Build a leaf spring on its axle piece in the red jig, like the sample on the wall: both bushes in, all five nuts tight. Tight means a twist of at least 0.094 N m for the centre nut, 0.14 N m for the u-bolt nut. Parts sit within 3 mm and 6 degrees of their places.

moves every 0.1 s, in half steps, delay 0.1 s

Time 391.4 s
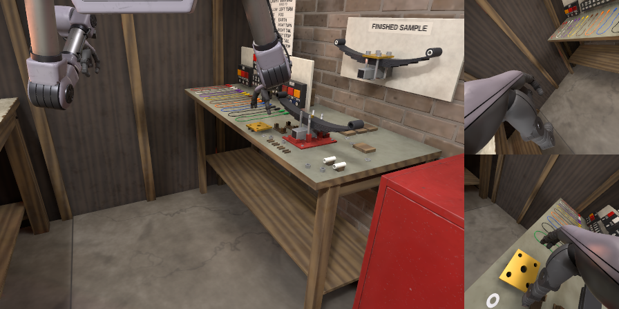C525 R533607591499600500450500586096t515488623i526605624m505606625r489540566l473538559e530543495 L367555554500600500507500400038t515490615i524418617m505457574r489460566l473462559e378551463

R500548500
R499524502
hold
R502502501
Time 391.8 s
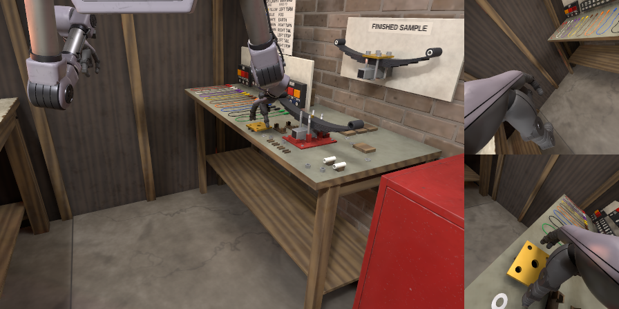C525 R533616592500600500450499587096t515488623i526605624m505606625r489540566l473538559e528542498 L367555554500600500507500400038t515490615i524418617m505457574r489460566l473462559e378551463

hold
R500502500
R499500502
hold
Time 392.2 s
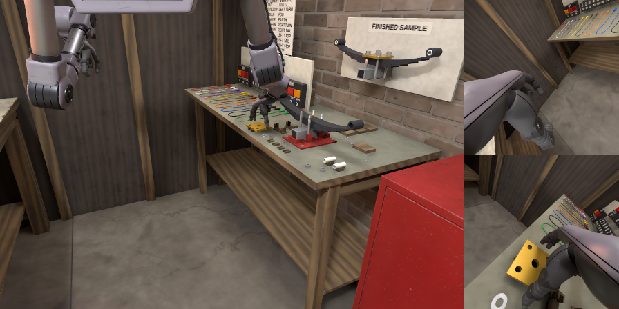C525 R533616592500600501450499587096t515488623i526605624m505606625r489540566l473538559e528542498 L367555554500600500507500400038t515490615i524418617m505457574r489460566l473462559e378551463

hold
hold
R496512502500498500500
R492524502
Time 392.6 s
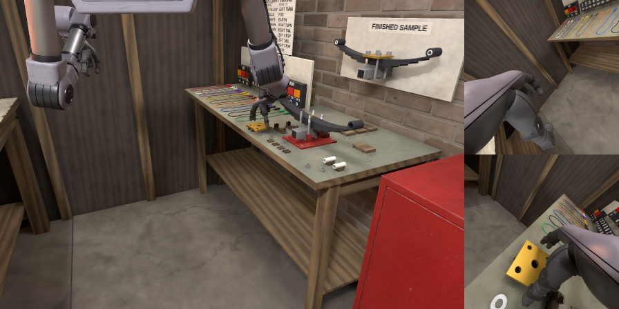C525 R532617592500600500450500587096t515488623i526605624m505606625r489540566l473538559e527542499 L367555554500600500507500400038t515490615i524418617m505457574r489460566l473462559e378551463

R491524504
R496518502502500501500
R501510503
hold
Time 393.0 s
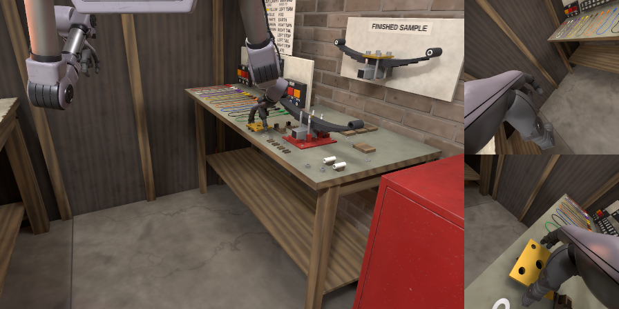C525 R531621592499600501450499586096t515488623i526605624m505606625r489540566l473538559e526541501 L367555554500600500507500400038t515490615i524418617m505457574r489460566l473462559e378551463

hold
Rt500501500i499494501m500498500
Rt500504501i499491501m500495500
Ri499492501m500495500
Rt500506501i499494500m500495500
